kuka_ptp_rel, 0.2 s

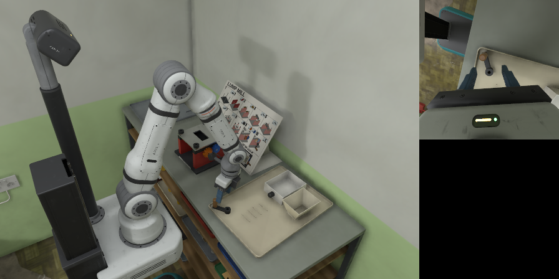R joints 6 17 136 9 34 -128, 390 -13 81, -11 10 -99, 91 41 -6, 57. Torso joints 493. Base. Camera -123 -750 1018, 42 68 -60, 85 -52 0

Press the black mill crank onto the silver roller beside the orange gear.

PTP_REL {A1 0.71, A2 -0.18, A3 2.35, A4 -5.38, A5 -7.01, A6 -2.99}
